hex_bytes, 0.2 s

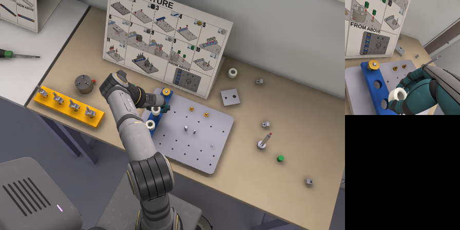R -48 1033 440, 0 100 1, 100 0 4, 22, tips 15 22 105, 18 57 106, 4 58 105. Base. Camera 1126, 1 93 38, 100 -1 0

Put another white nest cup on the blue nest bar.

8067F686F80F803813E76800800800800800800800800800800800800
